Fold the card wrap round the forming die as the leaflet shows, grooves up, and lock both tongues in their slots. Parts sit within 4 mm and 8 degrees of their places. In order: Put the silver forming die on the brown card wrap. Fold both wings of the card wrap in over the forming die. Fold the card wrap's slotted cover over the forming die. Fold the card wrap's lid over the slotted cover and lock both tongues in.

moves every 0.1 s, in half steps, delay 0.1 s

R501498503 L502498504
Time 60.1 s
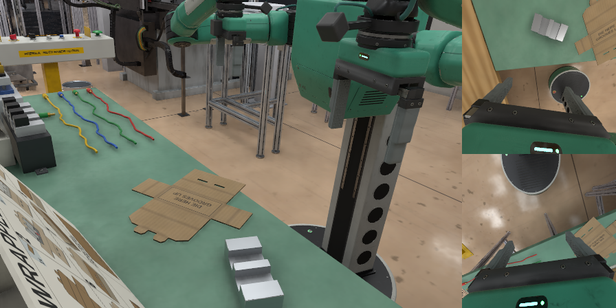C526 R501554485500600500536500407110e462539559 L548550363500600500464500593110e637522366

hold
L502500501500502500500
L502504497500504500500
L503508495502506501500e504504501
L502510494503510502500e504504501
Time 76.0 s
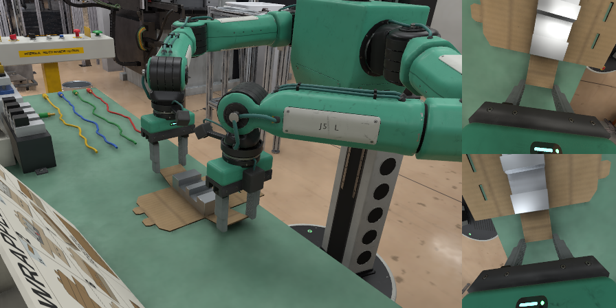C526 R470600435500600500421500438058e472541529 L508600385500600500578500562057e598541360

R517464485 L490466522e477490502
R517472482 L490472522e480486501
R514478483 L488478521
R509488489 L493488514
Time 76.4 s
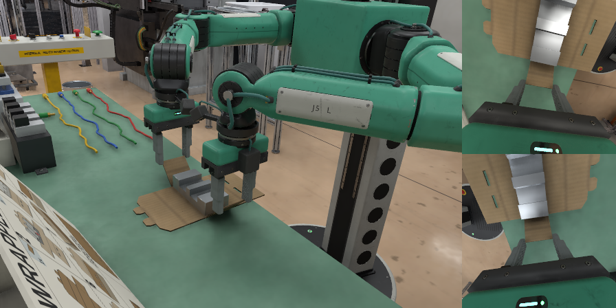C526 R472594432500600501422500438058e474536526 L506594389500600500578501563057e595539360

R506494494498500499515 L495492511500502500514
R501498498498500499513 L498496506500500500513
hold
R501498503
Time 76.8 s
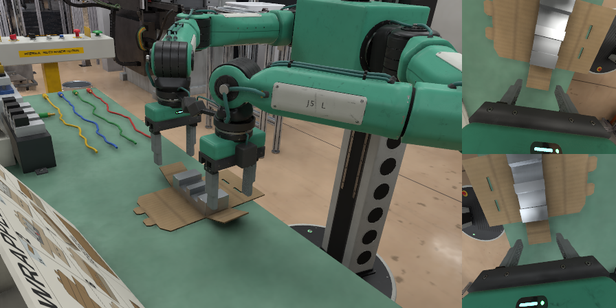C526 R473593431500600500422500438070e475535524 L505592390500600500578500563070e593538360

hold
hold
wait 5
R488502526487502491500 L499498504500458500540
R476510547476504482460 L499496504500414500500
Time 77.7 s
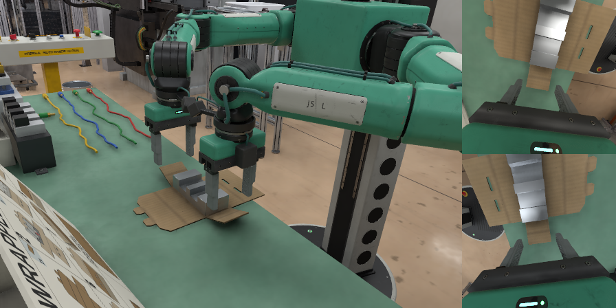C526 R473593431500600500422500438070e475535524 L505593390500600500578500563070e593538360

R472518556471504476500 L498496506500396500500
R483524547469500477460 L499498504500396500500e494498501
R498528528469500477460 L502500501500396500500
R508530513469500477470 L502498501500394500500
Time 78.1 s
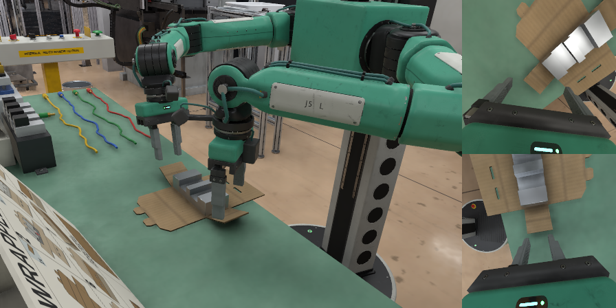C526 R468597440515597481421500439030e466545544 L504593390500600500521500598110e593539360

R511526502471500476500 L502498501500396500500
R508516498469500477500 L499498502502404501500
R509508494469500477500 L493506500507438504500e503500499
R512500489469500477500 L487512498513476509500
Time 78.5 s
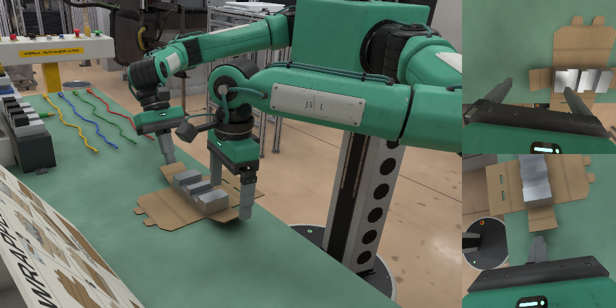C526 R470602441531586460421500439000e465558555 L504593390500600500448500585110e593540360

R522486478471500478500 L479512498517496514500
R532472466473500479500 L473512501521502516500
R534466463473500479500 L472512506524502518500
R531468465474500481500e515532488 L472508510522500517495
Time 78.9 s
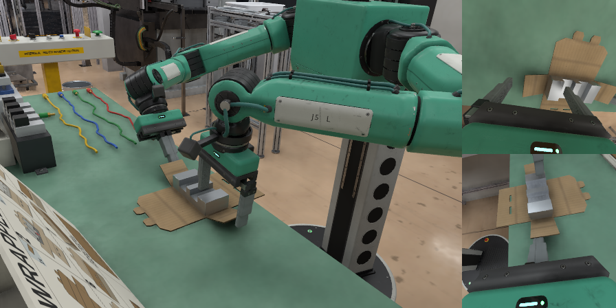C526 R474600436543570444421500439000e468569558 L500596390491599512440485579110e595541360

R527472470484500487500 L473492518504500505500
R526476469493500496500 L475478527485500490488
R522478474 L476472532478500486500
R519480479 L475476534483500489495
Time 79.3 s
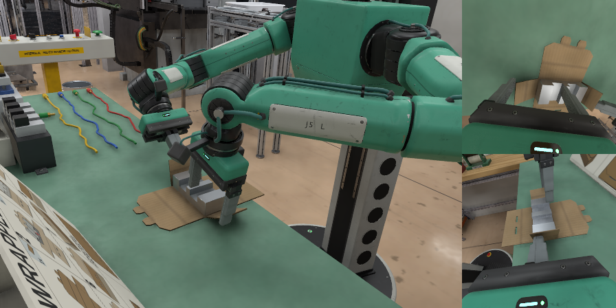C526 R480594428549559436421500439000e470572555 L494595392488598516441480578098e591542361

R518482481 L476482537490500493500
R519488479 L476488537493500496500
R518498481 L479492534
R514506486 L482496531498500499500
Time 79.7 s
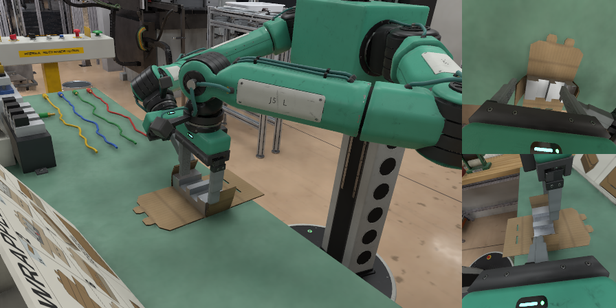C526 R483591424549559436421500439000e470571550 L489591400494600507440491579093e579540363

R511512491 L485502526497500498500
R509514494 L489510524493500496496e466496511
R506510499 L491516521492500494500
L493522517492500494500
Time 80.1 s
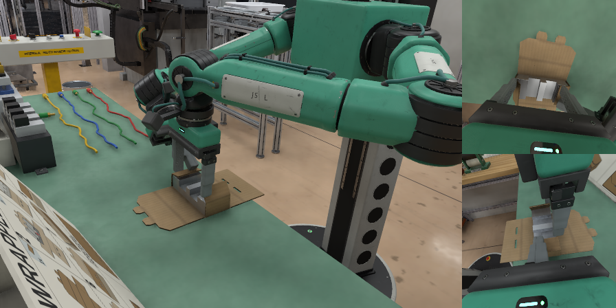C526 R485593421549559436421500439000e472572548 L485592404497600504440495579093e572540365

L495522511495500497500
L498516506
L501508503500500500500
hold
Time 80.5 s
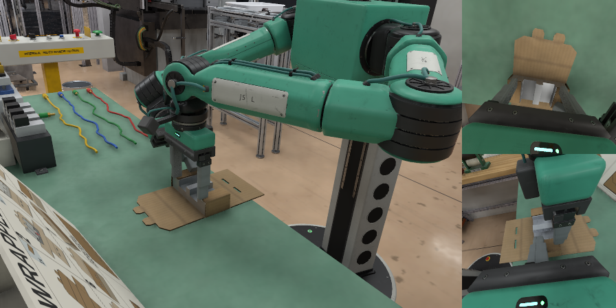C526 R486594421549559436421500439000e472572548 L484596406500600500439500580089e568541367

hold
R499488516
R501476534502502501500
R509482562509502508500
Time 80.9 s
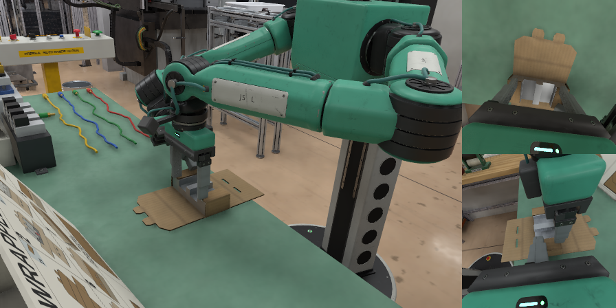C526 R486593423549559436420500439000e472572549 L484596406500600500439500580089e568541367

R522500582517500514500e473468562
R538518588522500517500
R548534575522500514500
R552552556513498509500
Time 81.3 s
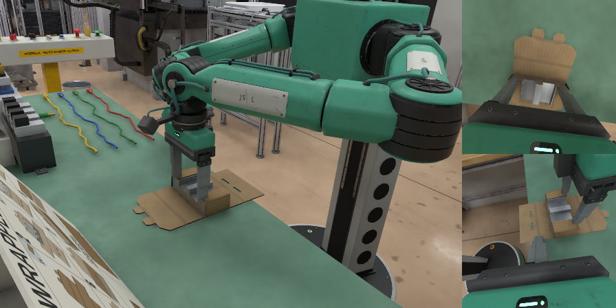C526 R491594439542571443420499440000e466566561 L484596406500600500439500580089e568541367

R547564538
R532560517
R518546498
R514524486
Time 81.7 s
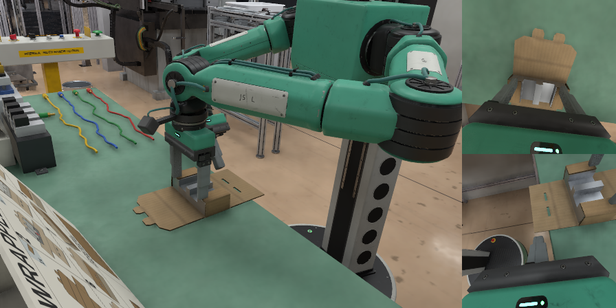C526 R499606445540574446420500440000e467570567 L484596406500600500439500580089e568541367

R516506484
R511498491
Re497492493
hold
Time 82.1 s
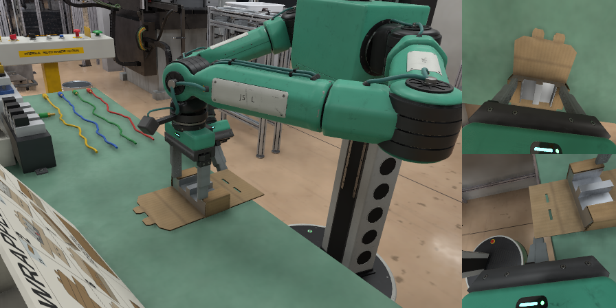C526 R502608442540574446420500440000e468572564 L484596406500600500439500580089e568541367

R499498502
hold
hold
hold
R500498500
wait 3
R497478498
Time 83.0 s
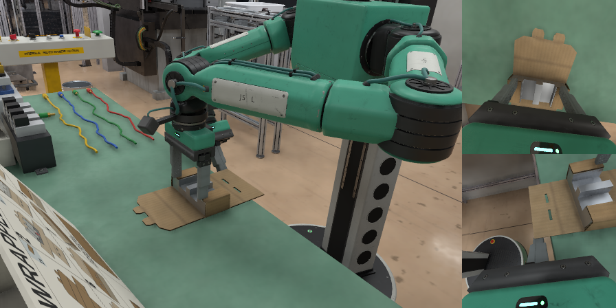C526 R502608442540574446420500440000e468571563 L484596406500600500439500580089e568541367

R494458494
R491446484497500498500
R488444478493500496500
R482446469488502492500
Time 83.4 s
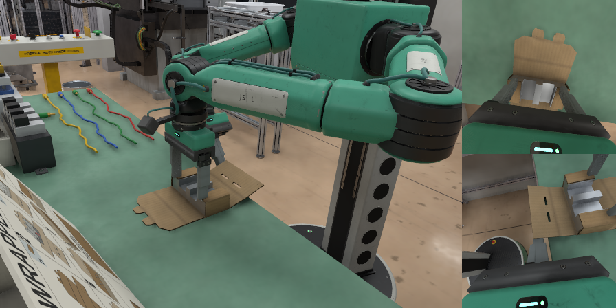C526 R500602440541574446420500440000e467568562 L484596406500600500440500580089e568541367

R476452464485502490500
R471462461483500489500
R468470462483500489500
R468480464487500491500
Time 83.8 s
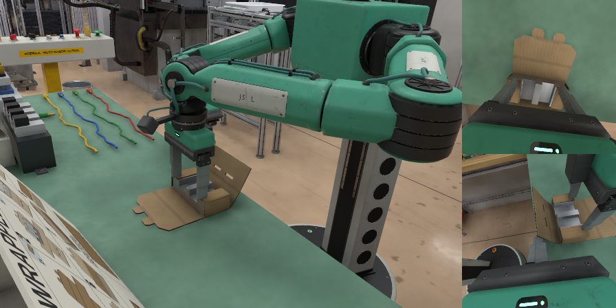C526 R495592434545566440420500440000e468569559 L484596406500600500440500580089e568541367

R468488469490500493500
R474494478
R483498486
R488502489 L502504501
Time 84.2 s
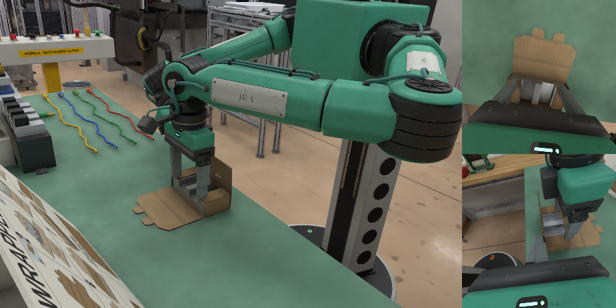C526 R488589428549559436420500440000e469571555 L484596406500600500440500580089e568541367

R486506488 L500500500500500500503
R488510489 L495490497
R493514493 L488480492501502498494
R495516497 L475476483
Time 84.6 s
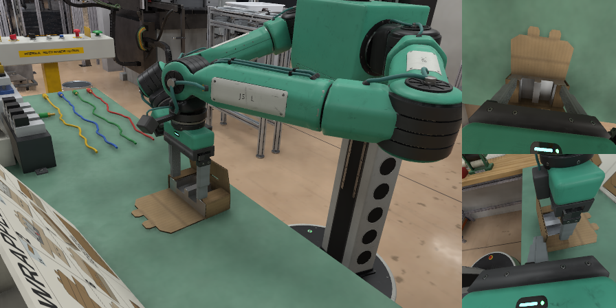C526 R486590426549559436420500439000e470571553 L483595406500600500440500580092e568541367

R498514499 L463482473500500500497
R500514500 L447496460
R500512500 L436510452e458500520
R500510500e499500497 L433528453e452506528
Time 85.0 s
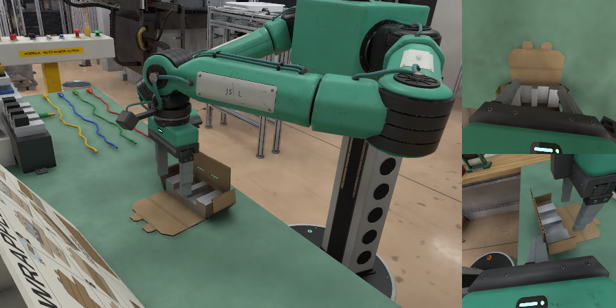C526 R485593425549559436420500440000e471572552 L475592400500600500440500580082e563540369

R500506500 L440536457e453516527
L465526474e472512517
L488508492
hold
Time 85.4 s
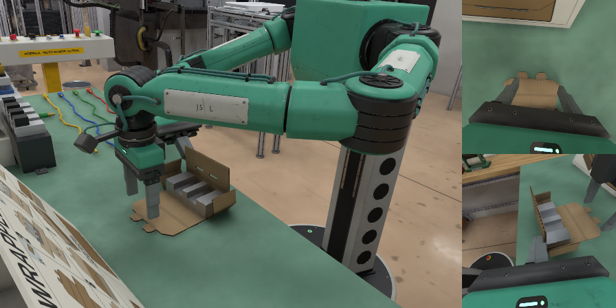C526 R485594425549559435420500440000e471572552 L463599391501600501440500580082e555541373

hold
R512500518500496500500 L517496499501496503504
R523502534500492500500 L533492493502494504500
R525506545500488500500 L547484488505492503500
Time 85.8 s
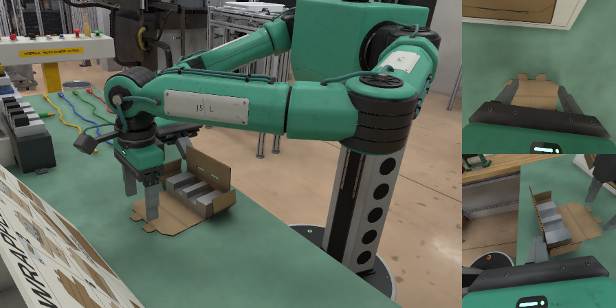C526 R486595426550559436421500439000e470573553 L464598391499600500439499579086e556541372

R519506551500488500500 L551478488505492503500
R491506554500488500500 L554478488505492503500
R462502547500488500500 L554478491505492503500
R436500520 L553482497505492503500
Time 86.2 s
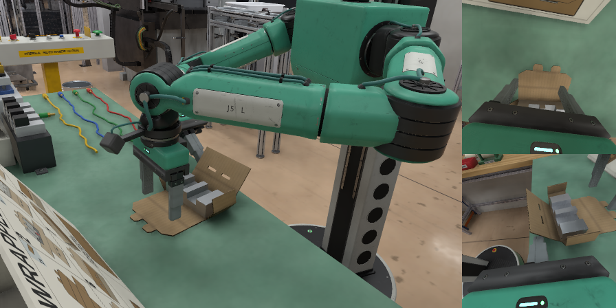C526 R488596436554559440426500432000e470575560 L474595388496600504435495576086e568541367

R425500493e500482471 L554486502503492502505
R436502469e504480447 L552494513502494501500
R451502458e509482436 L549500523502496501500
R471502464e509488446 L542504528
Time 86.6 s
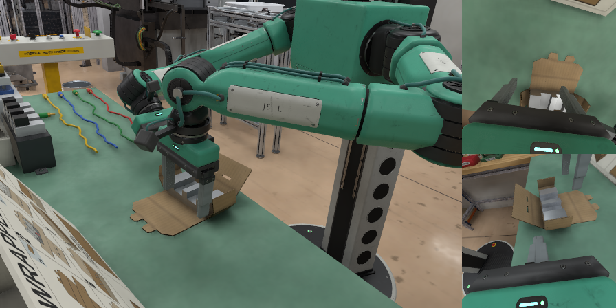C526 R474597435557559442429500430000e470572556 L485592388494600506431492572091e580540363

R486498478e506492466 L529502524
R494498494e503496485 L516500516
hold
L501498503500500500503
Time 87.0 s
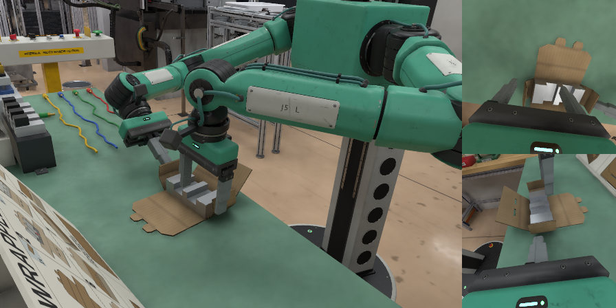C526 R470597430557559442429500430000e471571549 L492593392494600506430491571091e585540362

hold
L502498501500500500495
hold
hold
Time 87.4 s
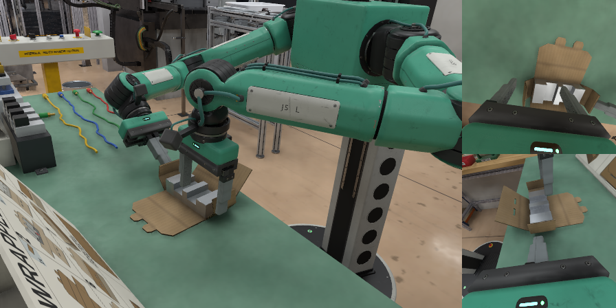C526 R470597430556559442428500430000e471571549 L492593392494600506430491571089e585540362

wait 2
R512498493 L496502514
R521498483 L492506523
R523498479 L489506524
R518498483 L491500518
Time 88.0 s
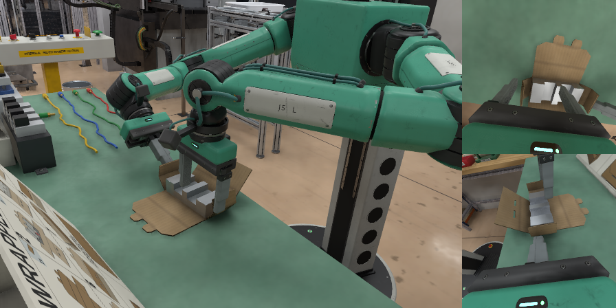C526 R472597428556559442428500430000e471571548 L491594394494600506430491571089e583541362

R518498488 L490498515
R517496489 L493498514
R517490489 L494500513
R517484489 L495500511
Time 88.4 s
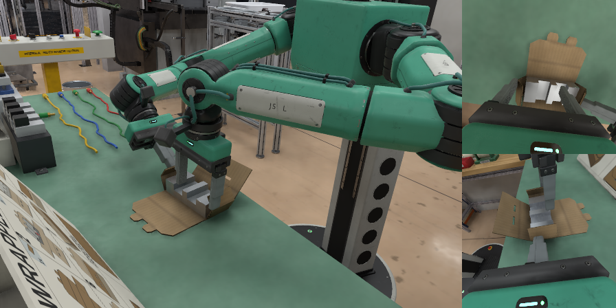C526 R475597424556559442428500430000e472571545 L489594397494600506430491571089e580541363

R516478491 L498498511
R513476492 L498496511
R513484492 L498496511
R514490490 L497496508
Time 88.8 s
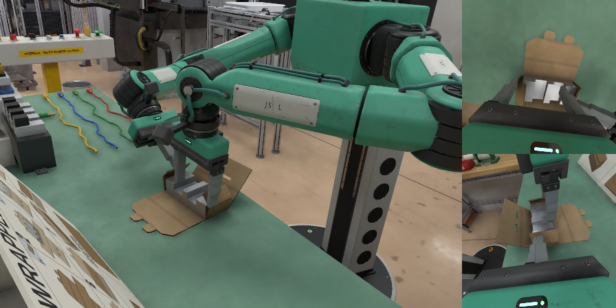C526 R478593422556559442428500430000e472569543 L488594399494600506431491571089e579541363

R514498490 L497496508
R512502489 L496494507
R510506492 L496494507
R508506496 L494494508
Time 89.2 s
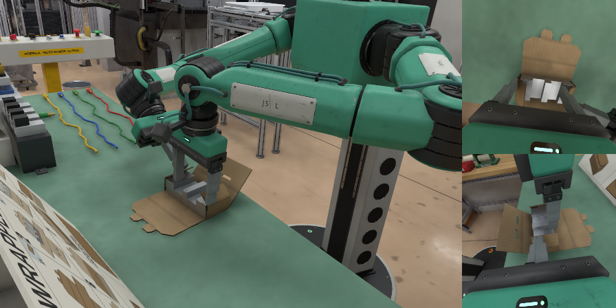C526 R480593419556559442428500430000e473569541 L487594400494600506430491571089e577541364

R506504499 L491496513498500499500
L489500517497500498500
L486506517494500494500
L487510516491500492500e460494514
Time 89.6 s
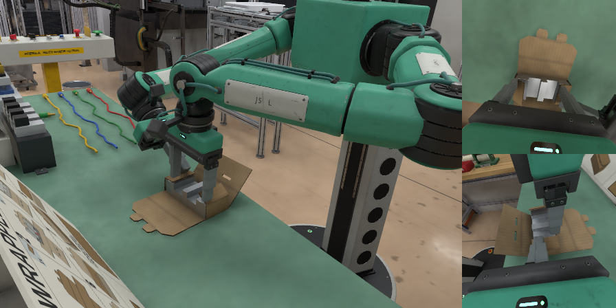C526 R481594418556559442428500430000e474570540 L485593402495600505430493571089e574541365

R501500503 L489514512493500493500
L493514507495500497500
L498510503
hold
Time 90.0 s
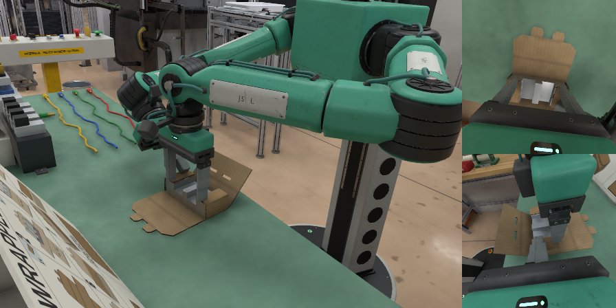C526 R481594418556559442428500430000e474570540 L483596404500600500430500572089e568541367

hold
hold
R502486511
R502476526e486488522 L501508503501500498500
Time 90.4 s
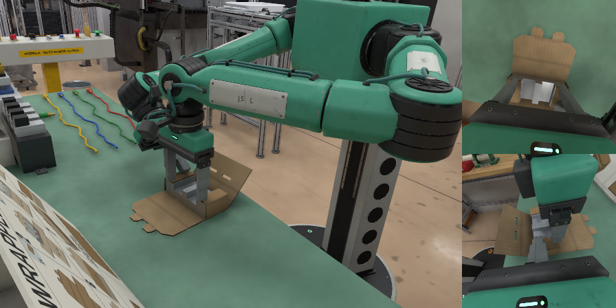C526 R481594418556559442428500430000e474570540 L483596404500600500430500572089e568541367

R501482556507500507500 L501508503507500493500
R503500582516500516500 L501506503513500487500
R519516587518500517500 L498506503517500482500
R537528578514500514500 L498506503517500482500
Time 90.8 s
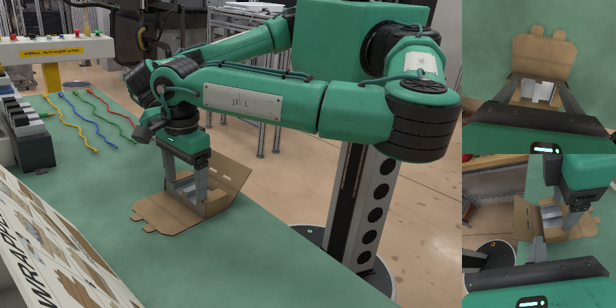C526 R482592431551567446428500431000e469566550 L483596404507600506430500572089e567541367

R549530557 L499506502518500483500
R551524532503498502500 L502506501518500483500
R542512499 L502506501517500482500
R528498473 L502506501516500484500
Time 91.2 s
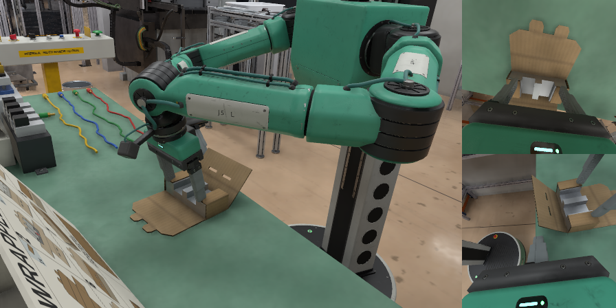C526 R492597441548572450428500430000e467568560 L482596404520596520430500572089e562543369

R506476463494500494500e505494467 L502506501508500491500
R488458461488500489500
R476456464484500487500
R473462465487500487500
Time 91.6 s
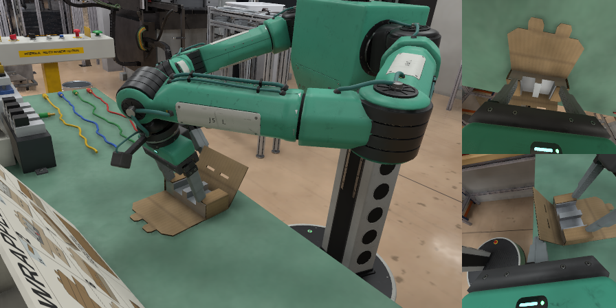C526 R492592433552567447429500430000e468567555 L482595404526593525431500572089e559544371

R467470466491500489500
R465478467491500492500
R472490474
R482500481
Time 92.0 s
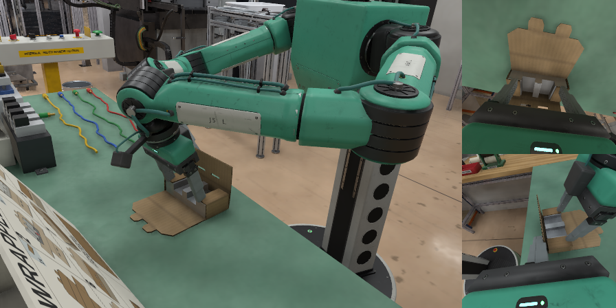C526 R485587425557559443429501430000e470568548 L482596404526593525431500572089e560544371

R488506485
R493510488
R496514492
R497518493
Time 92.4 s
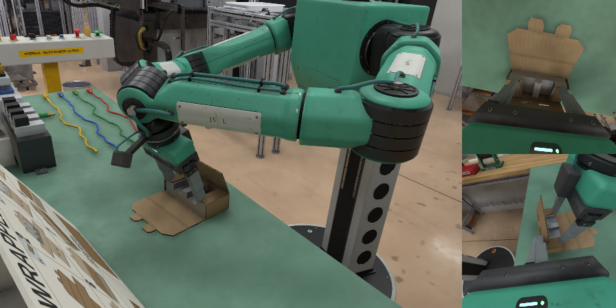C526 R482588423557559443429501430000e471568545 L482596404525594525431500572089e560544371

R498522496
R499522497
hold
hold
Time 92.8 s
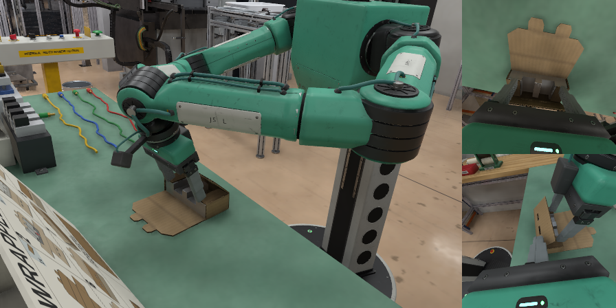C526 R482590422557558442428500430000e472569544 L482596404525593525431500572089e560544371

R503510502502500501500
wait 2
R507506507
R511502509
R509506511
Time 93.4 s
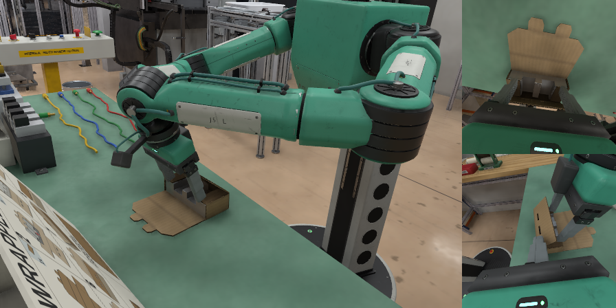C526 R482590422557558442428499430000e472569544 L482596404525593525431500572089e560544371

R507510507
R502512504
R499512502
R496512499
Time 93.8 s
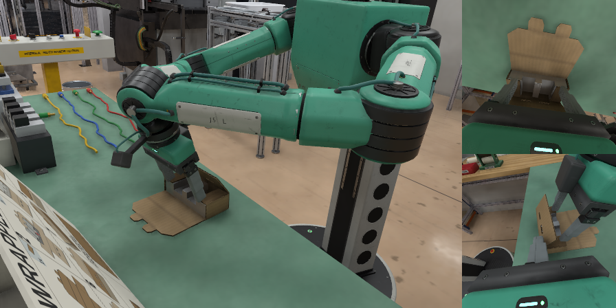C526 R483590423557558442429499430000e472570545 L482596404525593525431500572089e560544371

R496514499
R496516499
R497514501
R497514501
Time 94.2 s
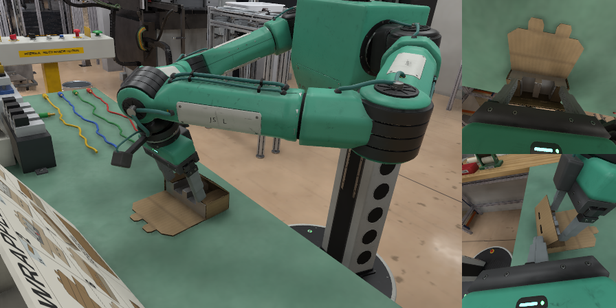C526 R482591422557558442429500430000e472570544 L482596404525594525431500572089e560544371

R499512502
hold
hold
R499512502
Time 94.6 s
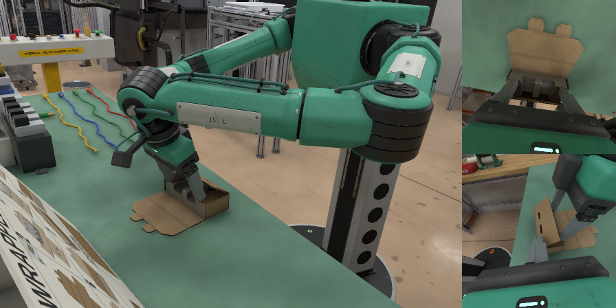C526 R482591422557558442429500430000e472570544 L482596404525594525431500572089e559544371

R499514502 L502504501
R499514502 L500496500
L497488498499498502497
R501512503 L489480491492498509500
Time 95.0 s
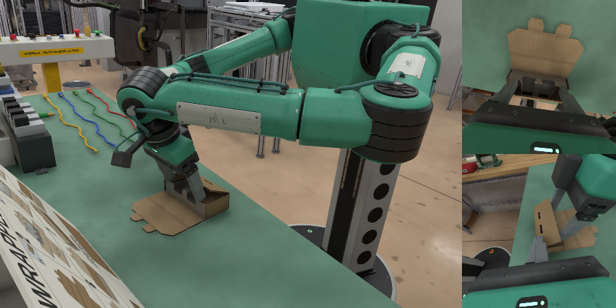C526 R482592422557558442429500430000e472570544 L482595404526593525431500572089e559544371

R501514503 L482478483482500519500
R501516503 L472482474477500523500
R501516503 L461490464476500525496e501482498
R501516503e501498496 L453504455477500523500e493486503
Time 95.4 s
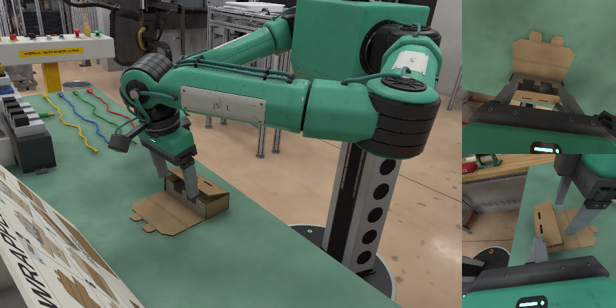C526 R482592422557558442429499430000e473571544 L478592400515598515430500572086e561541370

R502516501 L450514450478500522500
L450528450486500514500
L453538455
L471528471
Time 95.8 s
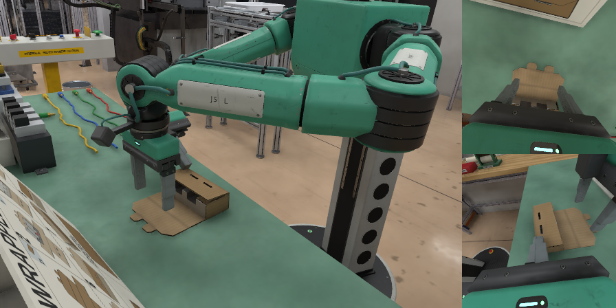C526 R482593421557558441428500430000e472570544 L468595390500600501430500572082e559540371

R502514504 L489510491
hold
hold
L501516503500500500503
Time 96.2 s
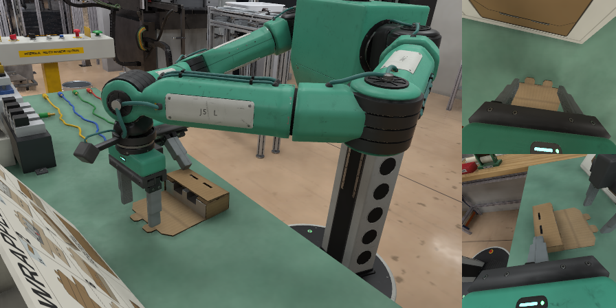C526 R482593421557558441429500430000e472570544 L464598386500600500430500572082e557541372

L500530500
L500532500498500499495
L499520502
L499510504
